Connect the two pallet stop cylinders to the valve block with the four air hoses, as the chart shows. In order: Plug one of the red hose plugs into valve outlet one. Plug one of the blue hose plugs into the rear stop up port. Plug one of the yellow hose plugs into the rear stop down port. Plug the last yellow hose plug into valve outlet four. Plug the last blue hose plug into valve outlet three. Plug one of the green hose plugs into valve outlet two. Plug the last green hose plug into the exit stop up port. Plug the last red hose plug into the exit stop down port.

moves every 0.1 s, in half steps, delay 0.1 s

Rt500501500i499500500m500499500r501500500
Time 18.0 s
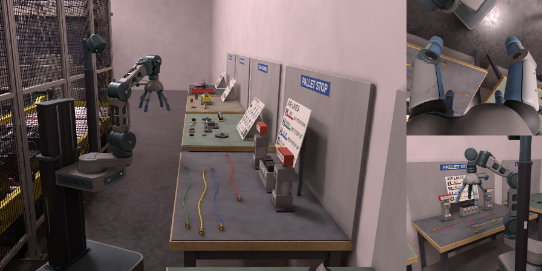C514 R430586767500600500538500592161t500407658i593500658m500593658r407500658e392558718

R500498500t500512500i488500500m500488500r512500500
R500496500
Rt500511499i489500499m500489499r511500499
Rt500510499i490500499m500490499r510500499
Rt500511500i489500500m500489500r511500500
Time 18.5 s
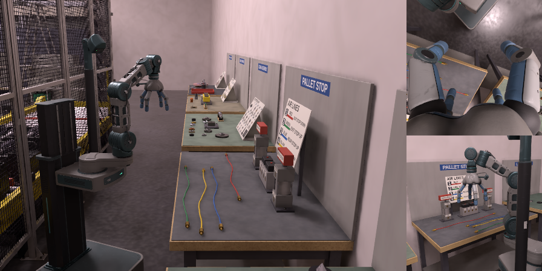C514 R430586767500600500538500593144t500419658i582500658m500582658r418500658e392558718

Rt500513500i488500500m500488500r512500500
Rt500513500i488500500m500488500r512500500
Rt500512500i488500500m500488500r512500500
R500498500t500512500i488500500m500488500r512500500
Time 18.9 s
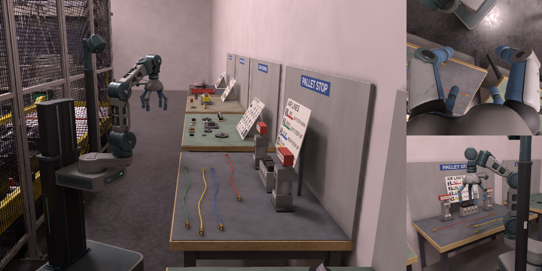C514 R430586767500600500538500593116t500434657i569500658m500569658r431500658e392558718

R500486500t500512500i488500500m500488500r512500500e500488500
R500470500t500512500i488500500m500488500r512500500e500470500
R500456498t500512500i488500500m500488500r512500500e500458500
R500448498t500512500i488500500m500488500r512500500e503456504
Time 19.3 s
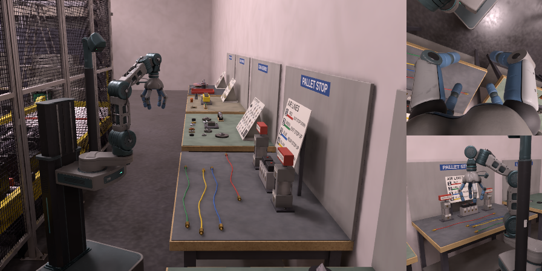C514 R430583767500600500538500593088t500449657i555500658m500555658r445500658e392555718

R500450500t500512500i488500500m500488500r512500500e503458504
R500456500t500512500i488500500m500488500r512500500e500458502
R500460500t500512500i487500500m500487500r513500500e498458498
R500470500t500512500i487500500m500487500r513500500e496458493
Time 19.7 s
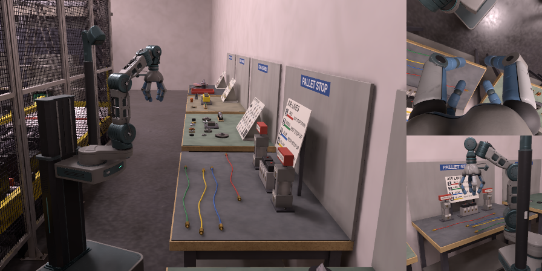C514 R430572766500600500538500593059t500463657i541500658m500541658r459500658e393546719

R500486500t500505500i487500500m500487500r513500500e496474493
Rt500505500i494500500m500494500r506500500
Rt500503500i494500500m500494500r506500500
Rt500504499i495500498m500495498r505500498
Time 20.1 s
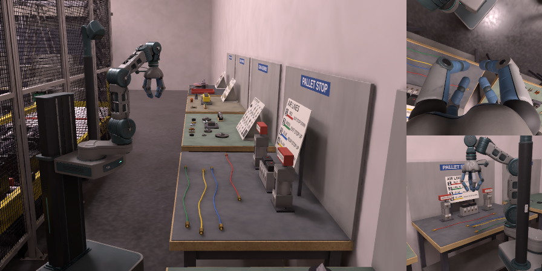C514 R430568766500600500538500593035t500473658i527500658m500527658r473500658e392540718

Rt500510495i484500493m500484493r516500493
Rt500504499i494500498m500494498r506500498
Rt500507497i489500495m500489495r511500495 B504500500
Rt500495502i506500503m500506503r494500503 B517500498
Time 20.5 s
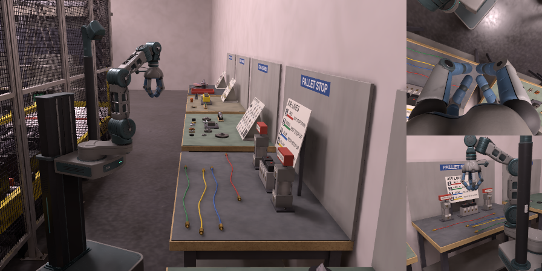C514 R430568766500600500538500593016t500482655i517500654m500517654r483500654e392540718

Rt500495502i507500503m500507503r493500503 B532500497
Rt500494503 B542500495
B544500495
Ri502500501m500502501r498500501 B538500496
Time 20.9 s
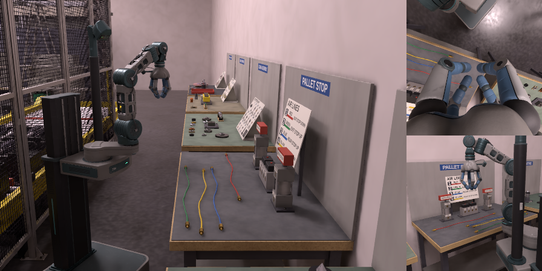C514 R442568761500600500539500592026t500477657i522500656m500522656r478500656e403540713

B524500497
B511500502
B512500516
B524501535
